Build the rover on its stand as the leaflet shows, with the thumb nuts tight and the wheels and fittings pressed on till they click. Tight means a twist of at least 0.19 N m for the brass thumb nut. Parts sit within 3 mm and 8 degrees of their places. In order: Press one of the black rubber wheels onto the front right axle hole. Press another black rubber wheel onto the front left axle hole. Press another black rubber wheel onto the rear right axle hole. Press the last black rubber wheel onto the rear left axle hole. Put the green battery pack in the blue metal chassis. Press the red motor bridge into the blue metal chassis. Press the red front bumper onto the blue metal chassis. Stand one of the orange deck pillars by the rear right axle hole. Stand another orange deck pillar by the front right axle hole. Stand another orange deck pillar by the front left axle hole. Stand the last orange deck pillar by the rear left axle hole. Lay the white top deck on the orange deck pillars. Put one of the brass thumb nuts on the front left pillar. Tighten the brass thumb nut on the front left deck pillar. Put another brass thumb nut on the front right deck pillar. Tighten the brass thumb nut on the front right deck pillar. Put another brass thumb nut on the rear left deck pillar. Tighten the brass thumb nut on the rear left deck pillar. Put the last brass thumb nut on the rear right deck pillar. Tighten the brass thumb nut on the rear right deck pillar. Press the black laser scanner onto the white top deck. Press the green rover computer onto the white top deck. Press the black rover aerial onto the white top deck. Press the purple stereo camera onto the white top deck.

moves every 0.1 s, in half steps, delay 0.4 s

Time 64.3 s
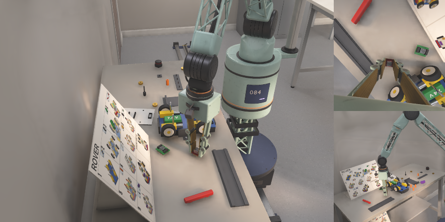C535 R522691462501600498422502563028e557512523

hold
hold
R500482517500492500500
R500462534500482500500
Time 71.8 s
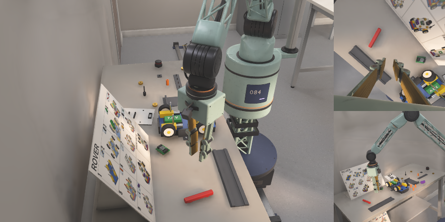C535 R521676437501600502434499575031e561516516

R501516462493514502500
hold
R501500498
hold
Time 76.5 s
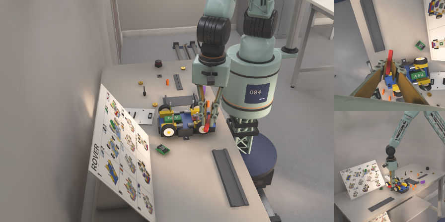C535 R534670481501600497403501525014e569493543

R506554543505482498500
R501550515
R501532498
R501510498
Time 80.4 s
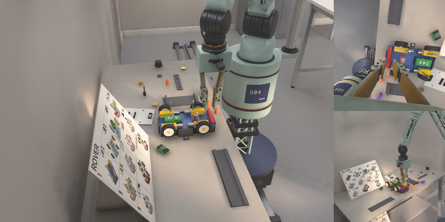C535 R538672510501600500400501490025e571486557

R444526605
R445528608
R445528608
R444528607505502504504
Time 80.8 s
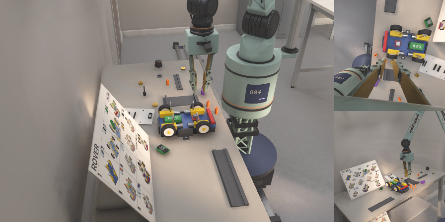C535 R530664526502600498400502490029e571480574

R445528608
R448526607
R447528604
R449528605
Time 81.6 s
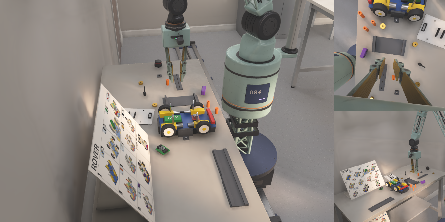C535 R505676573502600497400502491033e549483592

R485518531
hold
hold
hold
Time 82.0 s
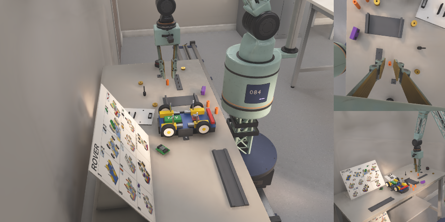C535 R496682591502600497400502491033e537487602

R503518499504500501500
R505532498
R503538499
R499530502
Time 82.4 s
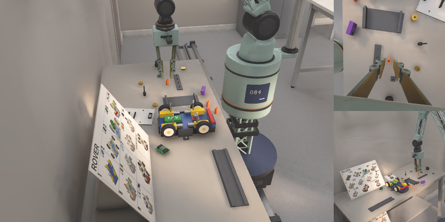C535 R495684593501600499400501491033e534489603

R500518500
R500508500
hold
R500500500500500500467
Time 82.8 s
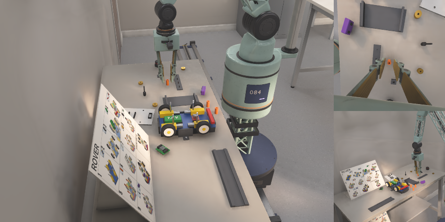C535 R495690593501600501400501491033e529492600

R500500500
hold
hold
hold
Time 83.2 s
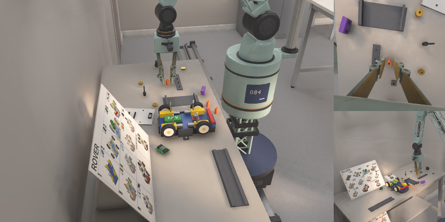C535 R495692593501600501400501491033e526494600

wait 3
R500478500
R500460500
R502468501
hold
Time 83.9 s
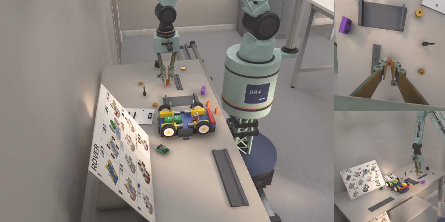C535 R495692593501600501400501491013e526494600

R500502500
hold
hold
hold
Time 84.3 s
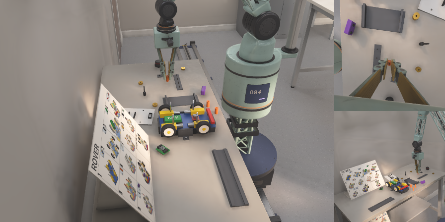C535 R495686593500600501400501491013e532490601

R501482485500502500500
R500464466500504500500
R503458433500506500500
R502466403500510500500
R507472383498512499500
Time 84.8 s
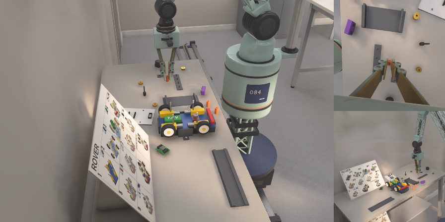C535 R495686593501600501400501491013e532490601

R508470379496512499500
R508470379494512498500
R508472379492512497500
R507476383494512498500
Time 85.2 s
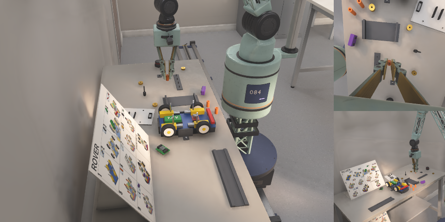C535 R495678580500600502400500497013e541486595

R509474384494512498500
R511472385494512498500
R510470386494512498500
R506470385494512498500
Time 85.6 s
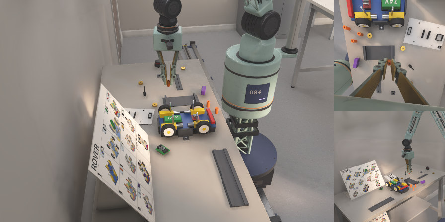C535 R497672555500600503400500506013e549485583

R506468385494512498500
R507468383494514498500
R507472381494514500500
R506482385494512500500
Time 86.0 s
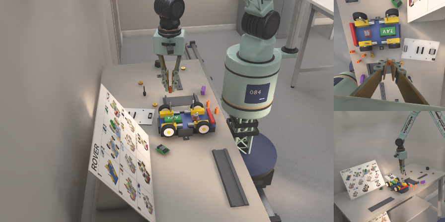C535 R499666531500600503401500515013e554486573

R506494398496510499500
R503520433496506499500
R501540468
R500532494
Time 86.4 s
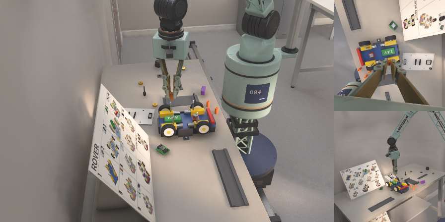C535 R500659510500600502403500524013e557488563

hold
hold
hold
hold
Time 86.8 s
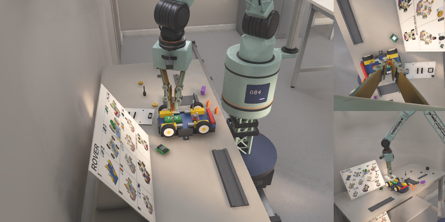C535 R501662491501600502404500529013e555494553

hold
R499508497
R497516497
R499520497
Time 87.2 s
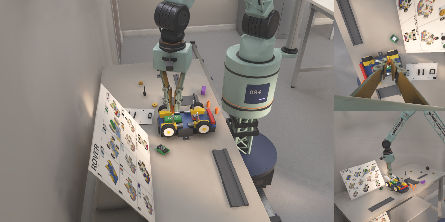C535 R501663492501600500404501529013e555493553

R500516500
hold
hold
hold
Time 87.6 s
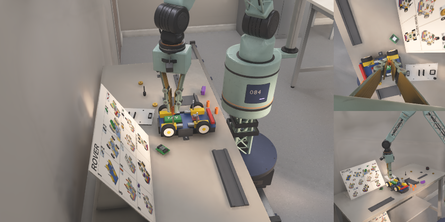C535 R501665491501600500404501529013e554494552

hold
R502520501
R502538501
R501548498
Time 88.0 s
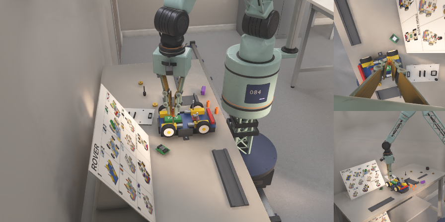C535 R501667491501600500404501529013e553495551

R500542500
R500532500
R500522500
R500508500
hold
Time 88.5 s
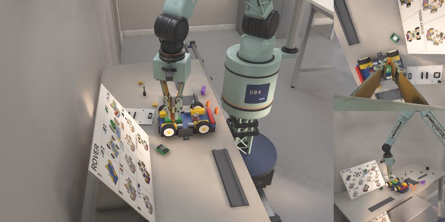C535 R501673491501600500404501529013e550498548

hold
R500504500
R500502500500500500514
R500502500500500500510
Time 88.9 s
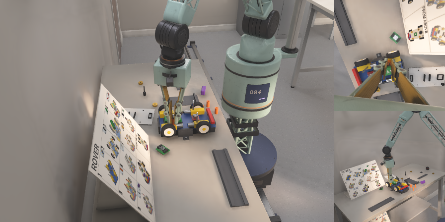C535 R501678491501600500404501529013e548500546

hold
hold
hold
hold
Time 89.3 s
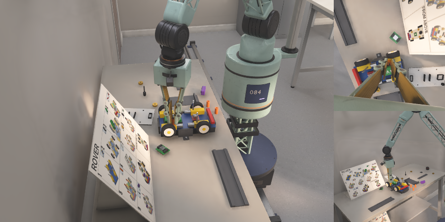C535 R501678491501600500404501529014e548500546

hold
hold
R500476500
R502448501
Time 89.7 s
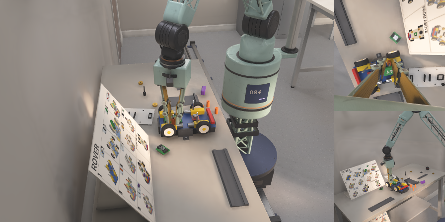C535 R501678491501600500404501529024e548500546

R502418501
R504408495
R523418472501496498500
R549442448501490498505
R569476427503488499500
R578500420503486499500
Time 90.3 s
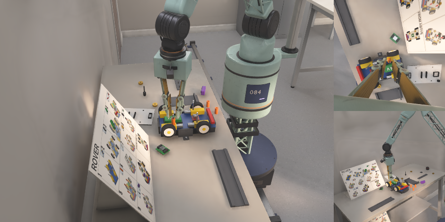C535 R501668491500600500404501529024e553496551

R579518412500484500500
R579528412499484497500
R579534412499486497500
R579538414497486497500
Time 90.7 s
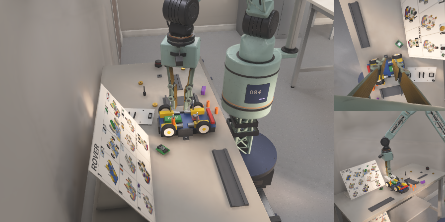C535 R510655482501600500403501524029e562491552

R579538418497486497504
R576538421496486499500
R577538419496486499500
R576536419497484497500
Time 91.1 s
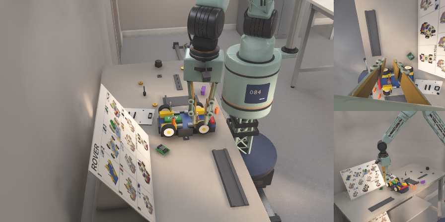C535 R526660464500600502401500513029e569496539

R573536418495486496500
R571536422494486498500
R560530435496488499500
R543520452496492499500
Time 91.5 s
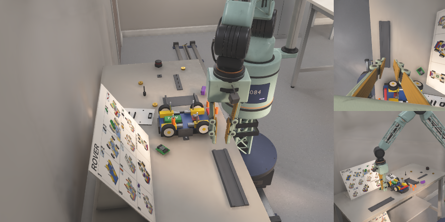C535 R543668447500600502400500503033e575503526

R522512474
hold
hold
hold
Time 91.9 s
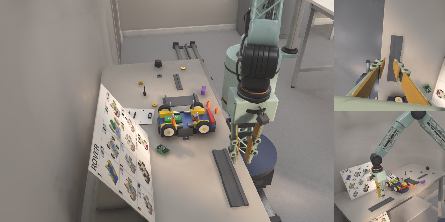C535 R557674431500600502400500493033e582511514

hold
B496500500
B488500500
B478500500
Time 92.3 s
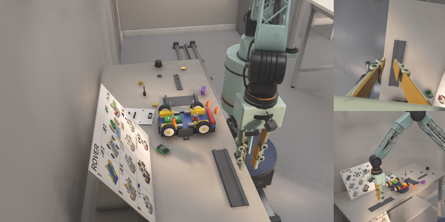C535 R560676427500600501400500492033e583512512

B469499500
B460499500
B453500500
B446499500
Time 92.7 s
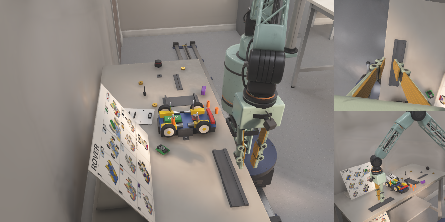C535 R560676429501600500400501492033e583512514

B442499499
B438499499
B435499500
B433499500
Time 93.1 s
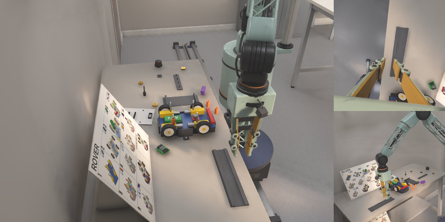C535 R558676445501600500400501492033e581512530

R502500501500498500500 B433499500
B435499500
B438499499
R501500498 B441499499
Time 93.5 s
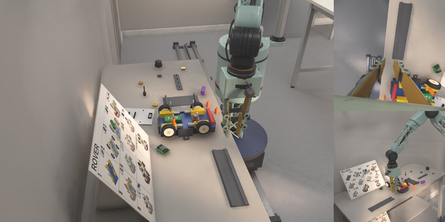C535 R555676471501600500400501492033e578512556

B446499500
B452499500
B459499500
B466499500
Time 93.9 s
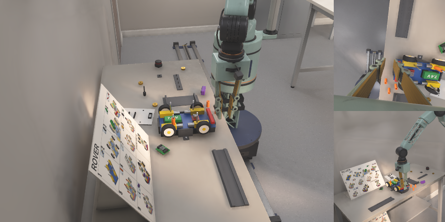C535 R552676499501600500400501491033e575512584

B475500500
B485500500
hold
hold
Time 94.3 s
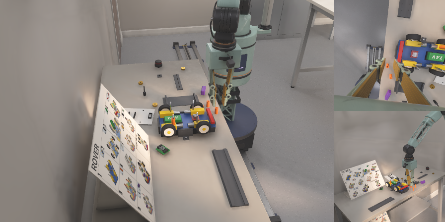C535 R549676520501600500400501492033e573512605

hold
hold
hold
hold
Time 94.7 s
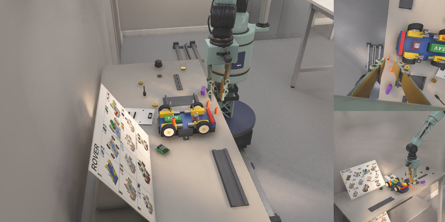C535 R548676527501600500400501492033e572512612

R502520501
R506542502
R506556502
R505554504
R502550501
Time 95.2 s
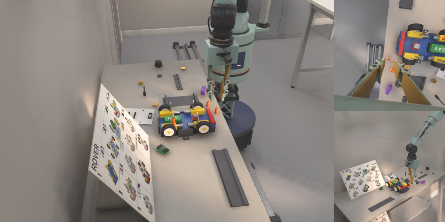C535 R549676527501600500400501492033e572512611

R502540501
R502522501
hold
R500500500
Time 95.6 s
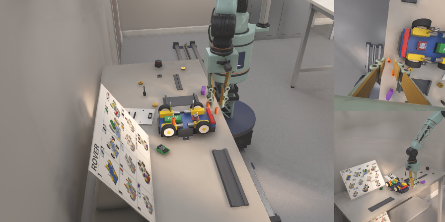C535 R549686527501600501400501492033e571517607

R498500499500500500467
hold
hold
hold
